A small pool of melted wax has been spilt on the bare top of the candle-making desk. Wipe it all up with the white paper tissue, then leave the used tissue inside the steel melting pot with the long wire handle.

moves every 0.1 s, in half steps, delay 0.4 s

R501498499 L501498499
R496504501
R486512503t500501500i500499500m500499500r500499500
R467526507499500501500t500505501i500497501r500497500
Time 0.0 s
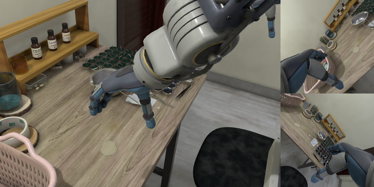C537 R578569417500600500411500545080t513490603i518589604m503589605r489590602e594469348 L497580339500600500589500455081t513510603i518411604m503411605r489410602e553469288

R443542514t500517504i500491503m500494501r500495500
R426554520499500501500t500506501i500496501m500499500
R419560521497500503500t500509501i500494501m500498500r500496500
R415562523497500503500t500498500i500502500
R412564525497500503500t500514501i500493501m500494500r500497500
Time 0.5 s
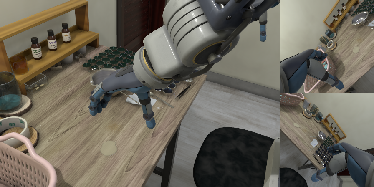C537 R572574419500600499411500545080t513493604i518587605m503589605r490588602e593470351 L497580339500600500589500455081t513510603i518411604m503411605r489410602e553469288

R414564527t500497498i500498499m500496500r500497500
R417562527499500501500i500499499m500496500r500496500
R418560525497500503500t500493498i500501499m500496500r500496500
R417560524497500503500t500500499m500498500r500495500
R414564524497500503500t501516501i500491501m500495500
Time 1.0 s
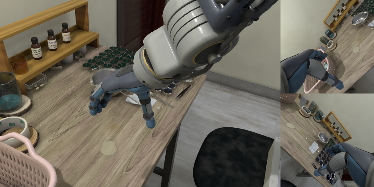C537 R549591426498600496411500545062t512506607i518579607m503583606r490582602e587479369 L497580339500600500589500455081t513510603i518411604m503411605r489410602e553469288

R411566524t500506500i500497500m500498499r500497500
R417564524499500501500t501516499i500491500m500494500r500497500
R424558523497500503500t500496499i500500499
R439544518t500500499i500500499m500497500r500498500
R460526511t499492500m500498500
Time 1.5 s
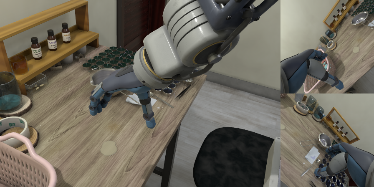C537 R525609434496600492411500545055t513508605i518574606m503578605r490576602e577494387 L497580339500600500589500455081t513510603i518411604m503411605r489410602e553469288

R480512506m500499500
hold
hold
hold
hold
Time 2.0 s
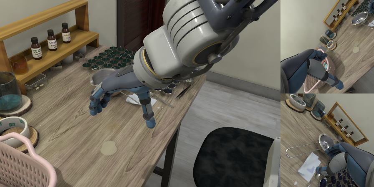C537 R508622439495599491411500545052t513508605i518573605m503573605r490573602e565511396 L497580339500600500589500455081t513510603i518411604m503411605r489410602e554469288

hold
hold
R503496497
R503494497
hold
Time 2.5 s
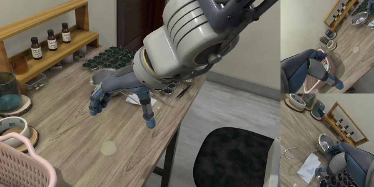C537 R508622439495599491411500545054t512506605i518573605m503572605r490573602e565511396 L497580339500600500589500455081t513510603i518411604m503411605r489410602e553469288

R501498499
hold
R501500499
R500512497
R499528499
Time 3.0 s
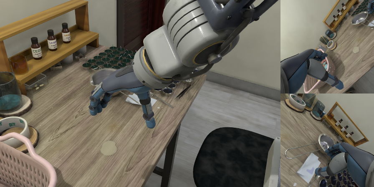C537 R508622439495599491411500545054t512506605i518573605m503572605r490573602e566510396 L497580339500600500589500455081t513510603i518411604m503411605r489410602e553469288

R497546500
R494556500
R494554497
R499546496
R499536496
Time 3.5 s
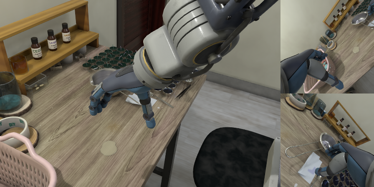C537 R508626439495599491411500545054t512506605i518573605m503572605r490573602e566513398 L497580339500600500589500455081t513510603i518411604m503411605r489410602e553469288

R499528496
R500524497
R501522499
R500520500
R500518500
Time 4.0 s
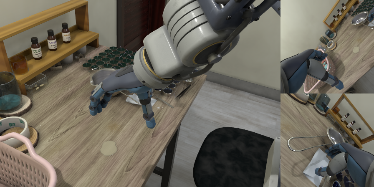C537 R507640438495599491411500545054t512506605i518573605m503572605r490573602e565524403 L497580339500600500589500455081t513510603i518411604m503411605r489410602e554469288

hold
R501502499
hold
Rt500507500i500494501m500495501r500495500
Rt500510500
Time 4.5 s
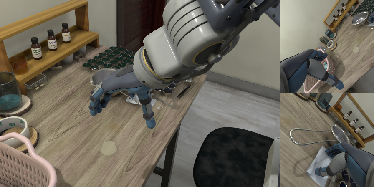C537 R506645438495599491411499545053t512506605i518573605m504572605r490573602e563529404 L497580339500600500589500455081t513510603i518411604m503411605r489410602e553469288

Rt500511500i500488500m500489500r500489500
Rt500511500i500488500m500488500r500488500
R504502496t500510500i500487500m500488500r500488500
R503498494t500509500i500494500m500495500r500495500
R503494494t500504499i500493499m500495500r500495500
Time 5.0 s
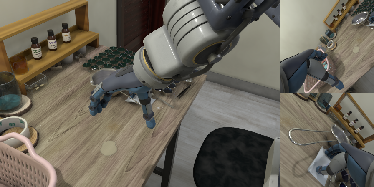C537 R506645439494599492411499545043t512513605i518568606m504569605r490568602e563530404 L497580339500600500589500455081t513510603i518411604m503411605r489410602e553469288

R501490496t500504499m500495500r500495500
R501488499t500504500e510494501
R501490499t500503499i500498499m500500499r500494500
Rt501511497i500493498m500498499r500495500
Rt500503499i500499500r500495500
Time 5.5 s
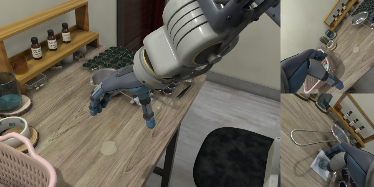C537 R507644438495599491411500545016t513525604i518552605m504554605r490554602e563529404 L497580339500600500589500455081t513510603i518411604m503411605r489410602e553469288

Rt501508498i500497499m500496500
Rt501512496i499495498m500495499
Rt501513495i499493498
Ri500493498m500496499r500499500
R501496499t501511495i500492497r500498500
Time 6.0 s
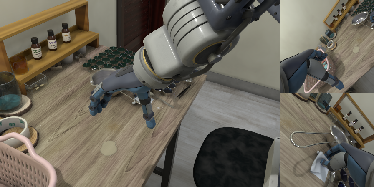C537 R507643438495599491411500545004t513532603i518547604m504551604r490547602e564528404 L497580339500600500589500455081t513510603i518411604m503411605r489410602e554469288

R501484499t502512495i500491497m500496499
R501472499r500498500
R501464499
R501456496t501513495i499490497m500496499
R501438496r500499500
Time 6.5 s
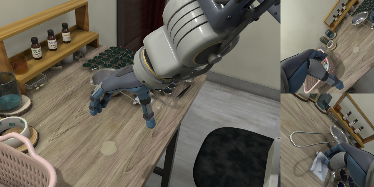C537 R507643438495599491411500545000t513536602i518547604m504547604r490545602e564528404 L497580339500600500589500455081t513510603i518411604m503411605r489410602e554469288

R500422497t501514494i499490496
R500414497t501515494i499489496m500495498r500498500
R501416499
R501436499
R500460497t501516493
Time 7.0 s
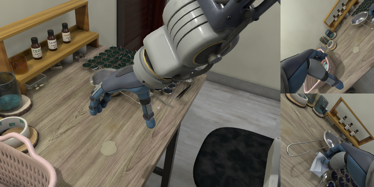C537 R507630438495599491411499545000t513535603i518546605m504546605r490543602e566519401 L497580339500600500589500455081t513510603i518411604m503411605r489410602e554469288

R501482499r500499500
R501492499
hold
hold
hold
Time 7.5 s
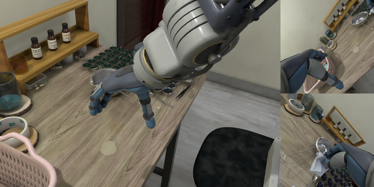C537 R506614438495599491411499545000t513535603i518546605m503546605r490541602e565505392 L497580339500600500589500455081t513510603i518411604m503411605r489410602e554469288

R500500497
R496500487t501515494
R490498473t501514495i499490496
R482496450t501513495
R473498428e496484484
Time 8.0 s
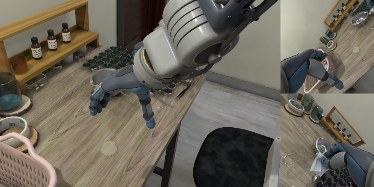C537 R506614438495599491411500545000t513535603i518546605m503546605r490541602e564505392 L497580339500600500589500455081t513510603i518411604m503411605r489410602e554469288

R469498415t501512495i499490496e465476465
R469498412e439472448
R466496409
R460496404m500496499
R459498400
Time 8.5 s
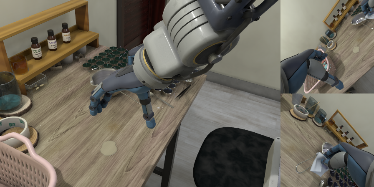C537 R500614423495599491411500545000t513535603i518547606m503546605r490541602e562501388 L497580339500600500589500455081t513510603i518411604m503411605r489410602e554470288

R462506400t501511496i499491497e422492414
R466524407499500499500e412510409
R469542418r500499500e407530409
R473558434t501512495i500490496e407552418
R477572449e412570429
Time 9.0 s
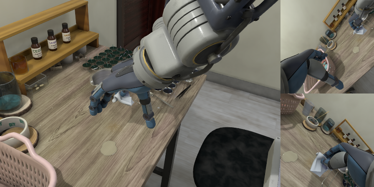C537 R491614400495599491411499545000t513535603i518547606m503545605r490541602e546496372 L497580339500600500589500455081t513510603i518411604m503411605r489410602e554469288

R484568465e435568455
R492556477e459554479
R497540489e475540494
R500532494501500501500e482532501
R501528499e489526511
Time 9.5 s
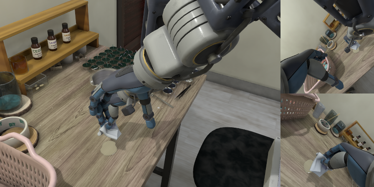C537 R482631381496599490411501545000t513535604i518546606m503545605r490540602e519509348 L497580339500600500589500455081t513510603i518411604m503411605r489410602e554470288

R503528500e492526514
R503526500e493524513
R501522499e496520513
R501514499
hold
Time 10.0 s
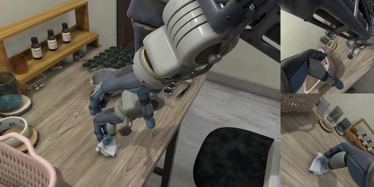C537 R482640379495599491411500545000t513535604i518546606m503545605r490540602e514518349 L497580339500600500589500455081t513510603i518411604m503411605r489410602e554469288

R500498500
hold
hold
hold
R503500497
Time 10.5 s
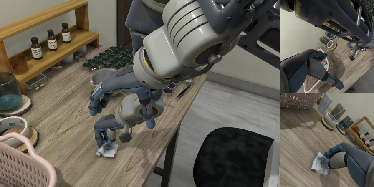C537 R482644379495599491411500545000t513535604i518546606m503545605r490540602e513521350 L497580339500600500589500455081t513510603i518411604m503411605r489410602e554470288

R503502497
R500502500
R497500503
R499500504
R499500504e496504496
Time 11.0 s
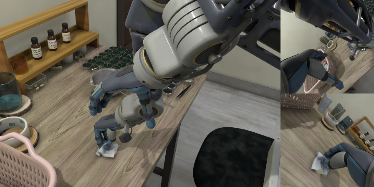C537 R482644379495599491411500545000t513535604i518546606m503545605r490540602e513521350 L497580339500600500589500455081t513510603i518411604m503411605r489410602e554470288

R501498504
R504498504
R508498506
R508498503
R508498500
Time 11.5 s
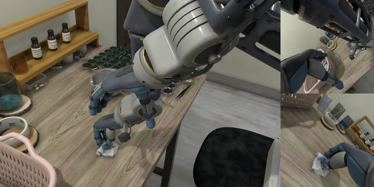C537 R481645380495599491411500545000t513535604i518546606m503545605r490540602e513522350 L497580339500600500589500455081t513510603i518411604m503411605r489410602e554469288

R510500499
R510500496
R508498492
R507498490
R504498490e504496507
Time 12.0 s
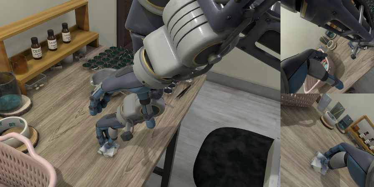C537 R483645381495599491411500545000t513535604i518546606m503545605r490540602e513522351 L497580339500600500589500455081t513510603i518411604m503411605r489410602e554469288

R500498489
R497498489
R496498487
R494498492e503498506
R490498496
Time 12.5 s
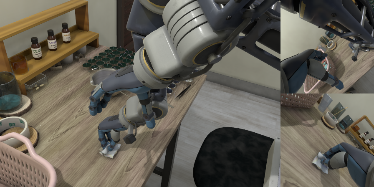C537 R484645379495599491411500545000t513535604i518546606m503545605r490540602e513521351 L497580339500600500589500455081t513510603i518411604m503411605r489410602e554469288

R490498499
R490498499
R490498504
R490498507
R494498508e499504499
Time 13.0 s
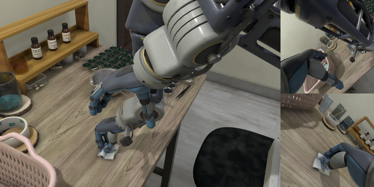C537 R482645377495599491411500545000t513535604i518546606m503545605r490540602e513521350 L497580339500600500589500455081t513510603i518411604m503411605r489410602e554469288

R496498510e499506501
R497498511e500504506
R501498513e499504504
R506498511e497506500
R508498511e497506497
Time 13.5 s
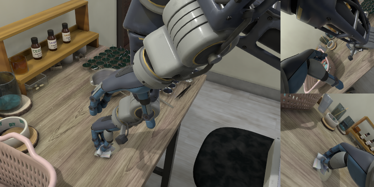C537 R480645379495599491411500545000t513535604i518546606m503545605r490540602e513522351 L497580339500600500589500455081t513510603i518411604m503411605r489410602e554470288

R511498508e497504494
R513498504e499502499
R516496501e501502504
R517498500e501500501
R516498496
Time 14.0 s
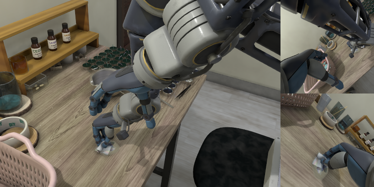C537 R480645382495599491411500545000t513535604i518546606m503545605r490540602e512522351 L497580339500600500589500455081t513510603i518411604m503411605r489410602e554469288

R514498492
R511498489e503496506
R508498486
R507498484
R501500484e500498497
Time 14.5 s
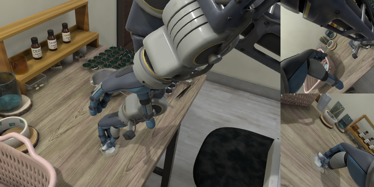C537 R484645382495599491411500545000t513535604i518546606m503545605r490540602e512523350 L497580339500600500589500455081t513510603i518411604m503411605r489410602e554470288

R497500486e503496503
R496498487e503496503
R493498487e503496503
R489498492
R486498494
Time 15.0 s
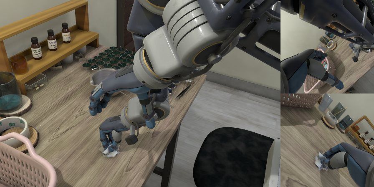C537 R485645378495599491411500545000t513535604i518546606m503545605r490540602e513521350 L497580339500600500589500455081t513510603i518411604m503411605r489410602e554469288

R486496497
R487496499
R492498500
R499498501
hold
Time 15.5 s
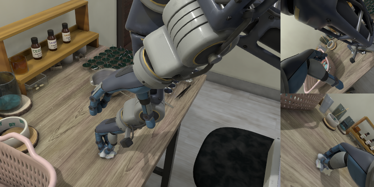C537 R482645376495599491411500545000t513535604i518546606m503545605r490540602e513521350 L497580339500600500589500455081t513510603i518411604m503411605r489410602e554470288

hold
R501498499
hold
hold
hold
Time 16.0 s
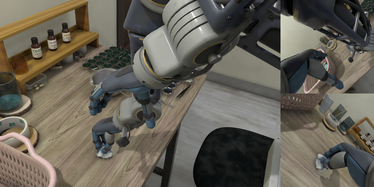C537 R481645377495599491411500545000t513535604i518546606m503545605r490540602e513521350 L497580339500600500589500455081t513510603i518411604m503411605r489410602e554470288

hold
R503486500
R506472503
R511464511e508474489
R518466518e506478486
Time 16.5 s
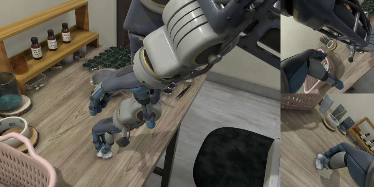C537 R481645377495599491411500545000t513535604i518546606m503545605r490540602e513521350 L497580339500600500589500455081t513510603i518411604m503411605r489410602e554470288

R525480528e503492500
R531500534e501508518
R524518524
R511528508
R503528500
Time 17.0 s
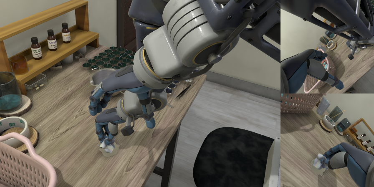C537 R484638381495599491411500545000t513535604i518546606m503545605r490540602e515516348 L497580339500600500589500455081t513510603i518411604m503411605r489410602e554469288

R501524499
R499514496
R497504494
R497498492e503496503
R497496492e506494506
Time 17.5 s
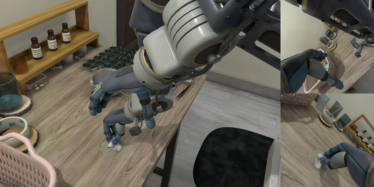C537 R487644384495599491411500545000t513535604i518546606m503545605r490540602e513521351 L497580339500600500589500455081t513510603i518411604m503411605r489410602e554469288

R497496492e503496503
R497496492
R497498492
R496500490
R497498492
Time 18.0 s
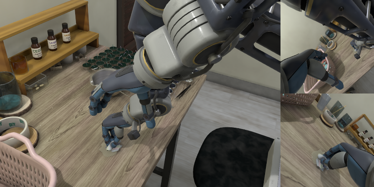C537 R486645382495599491411500545000t513535604i518546606m503545605r490540602e513522351 L497580339500600500589500455081t513510603i518411604m503411605r489410602e554469288

R497496492e504496504
R497498492e504496507
R497498492
R497498492
R497498492e503500506
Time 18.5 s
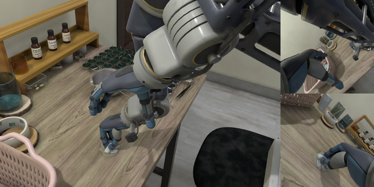C537 R485645380495599491411500545000t513535604i518546606m503545605r490540602e512522350 L497580339500600500589500455081t513510603i518411604m503411605r489410602e554469288

R497498492
R497498492
R497498492
R499498493
R499498493e501498501
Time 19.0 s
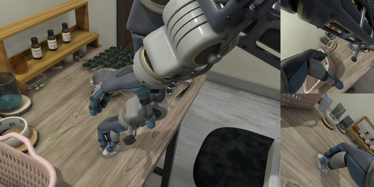C537 R484645378495599491411500545000t513535604i518546606m503545605r490540602e513521350 L497580339500600500589500455081t513510603i518411604m503411605r489410602e554469288

R497498492e504498507
R497498492
R497498492
R497498492
R497498492e503498506
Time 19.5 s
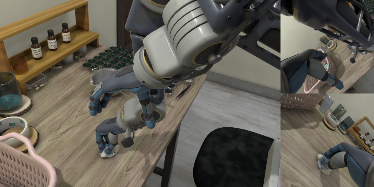C537 R483645376495599491411500545000t513535604i518546606m503545605r490540602e513521350 L497580339500600500589500455081t513510603i518411604m503411605r489410602e554469288

R497494494
R499490496
R499476496e503482486
R497464497
R497462497
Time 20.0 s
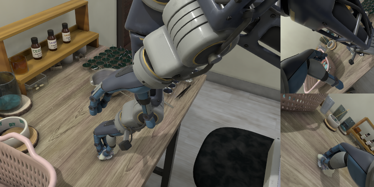C537 R482645374495599491411500545000t513535604i518546606m503545605r490540602e513520350 L497580339500600500589500455081t513510603i518411604m503411605r489410602e554470288

R499468499e511476489
R500480500e504486490
Re501496496
hold
hold
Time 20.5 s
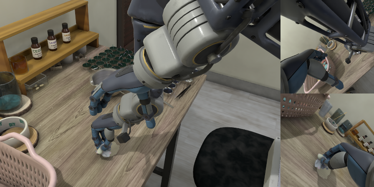C537 R481637374495599491411500545000t513535604i518546606m503545605r490540602e516513347 L497580339500600500589500455081t513510603i518411604m503411605r489410602e554469288

hold
hold
hold
R492506506
R484516510t501511496i499491497
